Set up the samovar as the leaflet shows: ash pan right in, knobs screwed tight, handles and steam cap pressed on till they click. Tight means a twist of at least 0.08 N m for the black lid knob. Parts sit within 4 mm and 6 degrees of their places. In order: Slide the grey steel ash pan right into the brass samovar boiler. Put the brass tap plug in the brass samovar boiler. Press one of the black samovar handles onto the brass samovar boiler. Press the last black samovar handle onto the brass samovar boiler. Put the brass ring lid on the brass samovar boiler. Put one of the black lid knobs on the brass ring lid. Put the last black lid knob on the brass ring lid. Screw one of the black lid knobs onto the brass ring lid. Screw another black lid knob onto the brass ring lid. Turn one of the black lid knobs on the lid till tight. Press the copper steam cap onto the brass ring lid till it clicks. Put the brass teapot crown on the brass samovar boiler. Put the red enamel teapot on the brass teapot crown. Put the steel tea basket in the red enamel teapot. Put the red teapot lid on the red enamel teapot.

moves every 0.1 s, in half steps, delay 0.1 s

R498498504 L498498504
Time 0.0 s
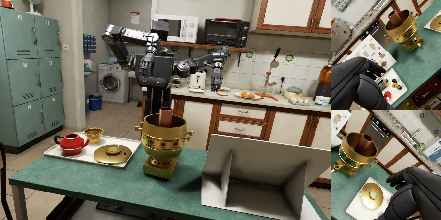C516 R482537529500600500478500402081t513490603i518589604m503589605r489590602l476588586e416487582 L573550539500600500522500598081t513510603i518411604m503410605r489410602l476412586e604500632

B501503503
B505511510
B509521520
B513532530
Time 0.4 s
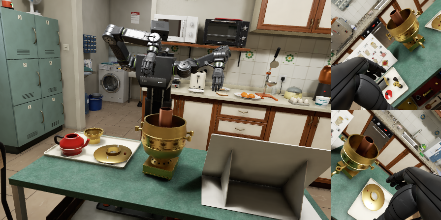C516 R485536528501600500480500402081t513490603i518589604m503589605r489590602l476588586e419487580 L576549540500600500520500598081t513510603i518411604m503410605r489410602l476412586e606501632

B517541539
B520549546
B522555551
B523559555
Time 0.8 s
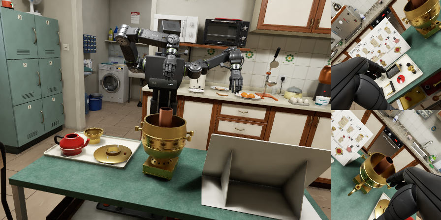C516 R517537517500600500491500400081t513490603i518589604m503589605r489590602l476588586e441488564 L605550539500600500508500600081t513510603i518411604m503410605r489410602l476412586e622501635

R500498504 B524560557
B523560556
B522557553
B520552548
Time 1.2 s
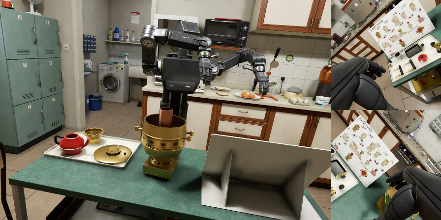C516 R561537509500600500508500400081t513490603i518589604m503589605r489590602l476588586e478487543 L645550546499600500492500600081t513510603i518411604m503410605r489410602l476412586e644501642

B518544542
B515536534
B511526525
B507515515
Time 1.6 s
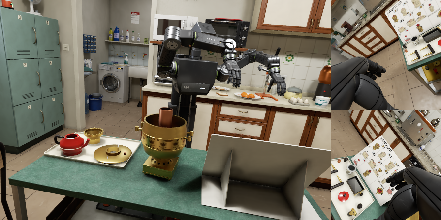C516 R592537508500600500519500402081t513490603i518589604m503589605r489590602l476588586e508487531 L671550554499600500481500598081t513510603i518411604m503410605r489410602l476412586e661500651

hold
hold
hold
hold
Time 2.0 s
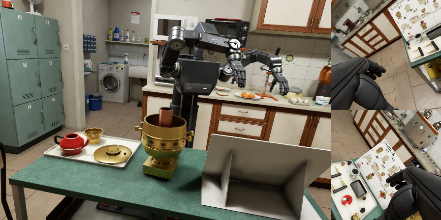C516 R596537508500600500521500402081t513490603i518589604m503589605r489590602l476588586e514487529 L674550556500600500479500598081t513510603i518411604m503410605r489410602l476412586e664500653

hold
hold
hold
hold
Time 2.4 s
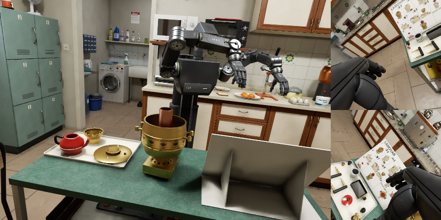C516 R597537508500600500521500402081t513490603i518589604m503589605r489590602l476588586e515488529 L675550555499600500479500598081t513510603i518411604m503410605r489410602l476412586e664501653

R495500496
R497508488501502498500e501496503
R499534473501504494500e502494505
R496560461502508490500e500496504
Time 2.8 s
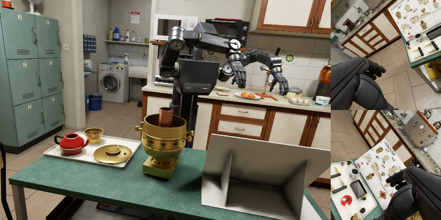C516 R596537507500600500521500402081t513490603i518589604m503589605r489590602l476588586e514488529 L674550555500600500479500598081t513510603i518411604m503410605r489410602l476412586e664500653

R491586448502512486500e499516488
R486602439502514481500e493546466
R486610434501516478500e488566453
R486614434502518477500e488574453
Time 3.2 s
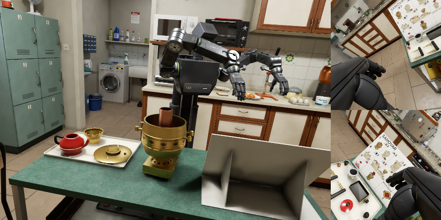C516 R595553497510600501513500401081t513490603i518589604m503590605r489590602l476588586e514490527 L674550556500600500479500598081t513510603i518411604m503410605r489410602l476412586e664501653

R487614437502518477500e492576459
R488612438501520474500
R487612437501520474500e485602460
R487614437499520473500e483608464
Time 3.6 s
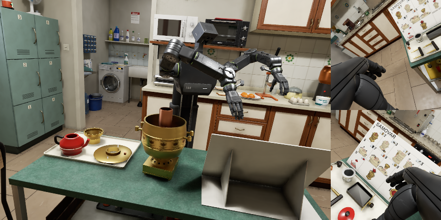C516 R594573486524597501502500400081t513490603i518589604m503590605r489590602l476588586e512503520 L674550555500600500479500598081t513510603i518411604m503410605r489410602l476412586e664500653

R486620434498520475500e489610471
R489622436495518476500e498604479
R489622436496518479500e507606485
R493620438496516479500e508610493 Le502496495
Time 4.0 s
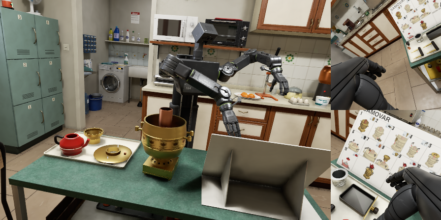C516 R593591475536593498492500400081t513490603i518589604m503590605r489590602l476588586e510521514 L674550555500600500479500598081t513510603i518411604m503410605r489410602l476412586e664501653

R501612448497514481500
R513600462496510485500
R518574480
R519548491497504497500
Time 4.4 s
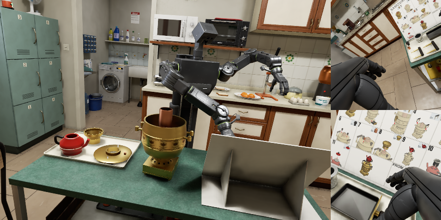C516 R594613465546589493484501401081t513490603i518589604m503590605r489590602l476588586e513539514 L674550555500600500479500598081t513510603i518411604m503410605r489410602l476412586e664500653

R512524499
hold
hold
hold
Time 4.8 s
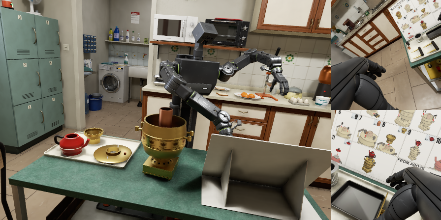C516 R596618464546588492483500401081t513490603i518589604m503590605r489590602l476588586e517545515 L674550555500600500479500598081t513510603i518411604m503410605r489410602l476412586e664500653

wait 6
Ri501500500r500493501l500499501
Rm501500500r500468497l501483506
Ri502500500m502500500r501447476l505456499
Rr502455458l506447476
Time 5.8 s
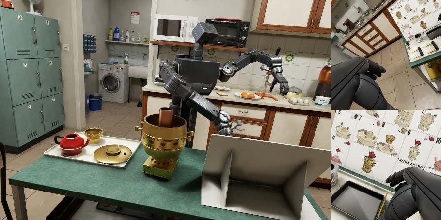C516 R596618464546588492483500401081t513490603i518589604m504590605r489579603l477584588e517545515 L674550555500600500479500598081t513510603i518411604m503410605r489410602l476412586e664500653

Rr501477461l504465460
hold
Rr500500491l500500485
Rr500500496l501500498
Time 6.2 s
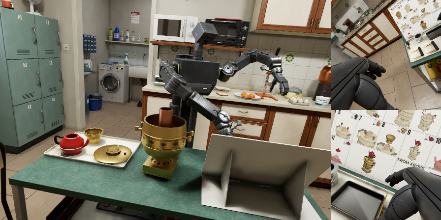C516 R596618464546588492483500401081t513489603i520589604m505590605r491534560l482532555e517545515 L674550555500600500479500598081t513510603i518411604m503410605r489410602l476412586e664500653

R499504502t500502501i500497501m500499500r500500497l500500498
R505518504t500508502i500495502m500496501r501500497l501500498
R513534506t500502501i500498501m500499500r500500499l500500498
R520544505i500501500m500499500l500500499
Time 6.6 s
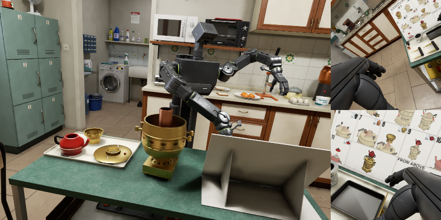C516 R597619464546588492483500401081t513492604i520587605m505588605r491534556l482533551e517546515 L674550555500600500479500598081t513510603i518411604m503410605r489410602l476412586e664500653

R522544501e539534515
R519540502e537530516
R513530499t500507500i500495500m500495500e531522514
R508518497t500513500i500490500m500490500
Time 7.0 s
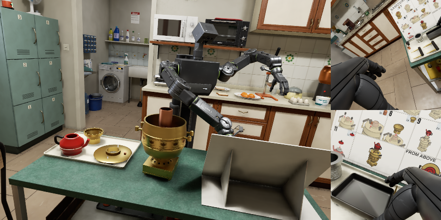C516 R600627464546588492483500401081t513492604i520587605m505587605r491534555l482532550e523552517 L674550555500600500479500598081t513510603i518411604m503410605r489410602l476412586e664501653

R502508495t500513500i500496501m500489500
R498502495t500504500i500504499m500489500
R496498494t500506501i500501500m500499500
Rt500519500i500492501m500494500r500500498l501501498
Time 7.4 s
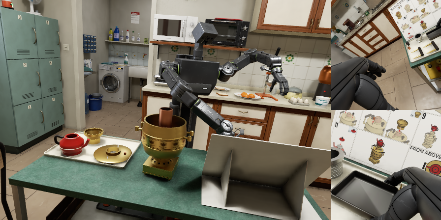C516 R602629463546588492483500401068t513501604i520583606m505579605r491534555l482532550e526554519 L674550556500600500479500598081t513510603i518411604m503410605r489410602l476412586e664501653

Rt501533497i499485502m500490499
Rt502533495i499486501m500485498r500500497
Rm500484498l500500498
Rr500500498
R497492501r500500498l500500498
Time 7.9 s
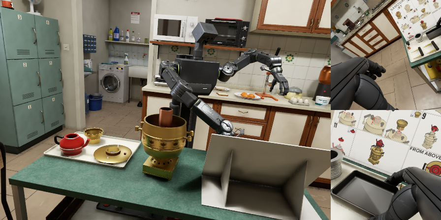C516 R602629463546588492483500401064t513504605i520580606m505580605r491534552l482533547e526554519 L674550555500600500479500598081t513510603i518411604m503410605r489410602l476412586e664501653

R498480504r500500498
R499466502
R502452501r500501498l501501498
R500448500
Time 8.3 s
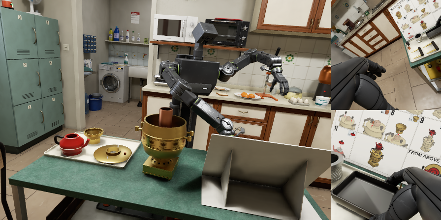C516 R601626463546588492483500402064t513504605i520580606m505580605r491534550l482533546e525552518 L674550555500600500479500598081t513510603i518411604m503410605r489410602l476412586e664501653

R501452503501500498500
R499466502t501531495r500501498l500500498
R499480502
hold
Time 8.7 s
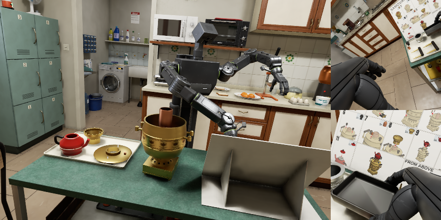C516 R602618463546588492483500402064t513504605i520580606m505580605r492535548l482534543e523548516 L674550555500600500479500598081t513510603i518411604m503410605r489410602l476412586e664501653

hold
hold
R495484502e502486496
R490472502
R474452508
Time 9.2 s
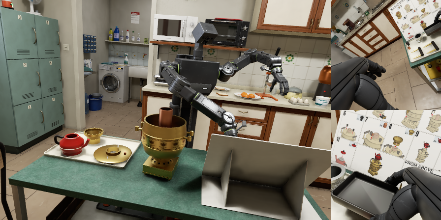C516 R602618463547588492483500402064t512504605i520580606m505580605r492535547l482534543e522547516 L674550555500600500479500598081t513510603i518411604m503410605r489410602l476412586e664501653

R452442518500502500500
R422440527e413448483
R399446534498504499500e394448488
R383456537e383454496
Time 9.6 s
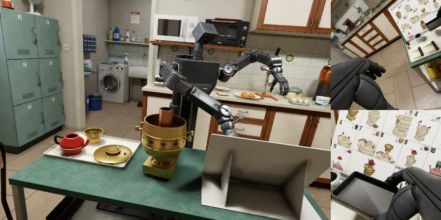C516 R595609465546588491482500402064t512504605i520580606m505580605r492535547l482534543e513539514 L674550555499600500479500598081t513510603i518411604m503410605r489410602l476412586e664500653

R374464538498504499500e379462505
R371464539497504501500e377466515
R372466541497506501500e379470525
R372466546497506501500e377474535
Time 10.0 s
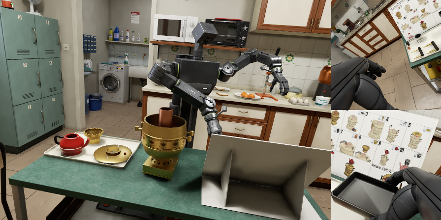C516 R574602471546588488479498402064t512504605i520580606m505580605r492535547l482534543e492532514 L674550555500600500479500598081t513510603i518411604m503410605r489410602l476412586e664500653

R371468548498506499500e377478546
R369466549t503531495m499483498r500501499l500501500e375480558
R366470550500504500500e371486572
R367474548503504499500e369504588
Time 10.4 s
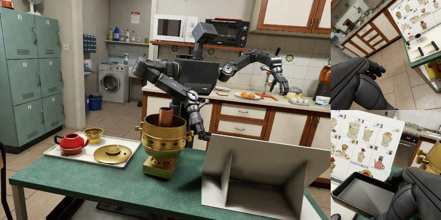C516 R552596479546587485476496403064t512504605i520580606m505580605r492535547l482534543e470527522 L674550555499600500479500598081t513510603i518411604m503410605r489410602l476412586e664501653

R366480545e369518606
R370484540505502498500e380524617
R372486537505502498500e392530629
R374488538505502498500
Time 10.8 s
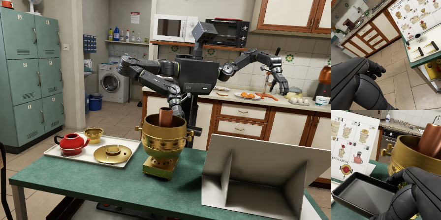C516 R529592487546587485474497404063t513504605i519580606m504580605r492536547l482535543e447529539 L674550555500600500479500598081t513510603i518411604m503410605r489410602l476412586e664500653

R372492537503502497500
R370494536503500497500
R367500533
R366508530501502498500
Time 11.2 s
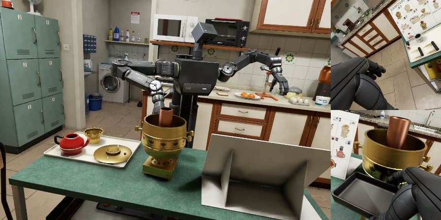C516 R507590493548587487473500404063t513504605i519580606m504580605r492536547l482535543e432535564 L674550555500600500479500598081t513510603i518411604m503410605r489410602l476412586e664501653

R368518526
R371530519
R373540505
R382552480
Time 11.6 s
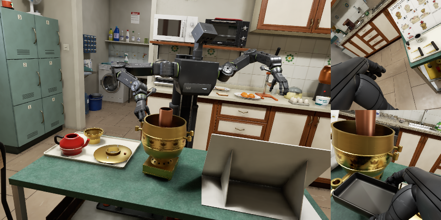C516 R487592497549586487472501404063t513504605i519580606m504580605r492536547l482535543e428540587 L674550555500600500479500598081t513510603i518411604m503410605r489410602l476412586e665501652

R396560453
R421562421
R447560398t501531495
R476556382
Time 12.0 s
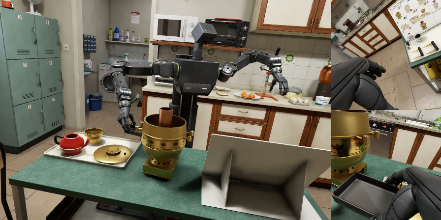C516 R465603491549586487472501404063t513504605i519580606m504580605r492536547l482535543e428538585 L674550556500600500479500598081t513510603i518411604m503410605r489410602l476412586e664501652

R497554380
R511558397
R515562423
R512554453
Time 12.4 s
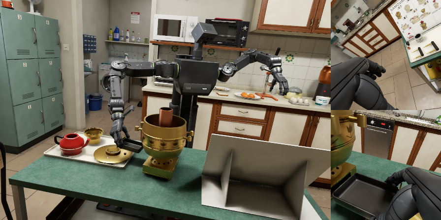C516 R462614471549586487472502404063t513504605i519580606m504580605r492536547l482535543e433538562 L674550555500600500479500598081t513510603i518411604m503410605r489410602l476412586e664501652

R508542477
R505524494
hold
hold
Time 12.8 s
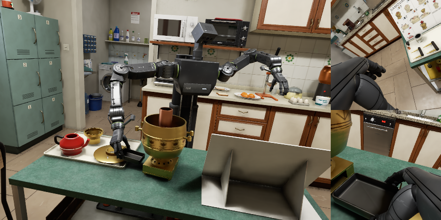C516 R464622465548586487472501404063t513504605i519580606m504580605r492536547l482535543e438541553 L674550555500600500479500598081t513510603i518411604m503410605r489410602l476412586e664501653

hold
hold
hold
hold
R503496503
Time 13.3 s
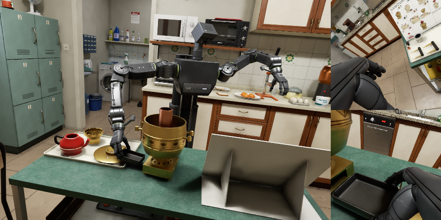C516 R464623464548587487472501404063t513504605i519580606m504580605r492536547l482535543e438541552 L674550555500600500479500598081t513510603i518411604m503410605r489410602l476412586e664501653

hold
hold
Rt500530495m501483499
hold
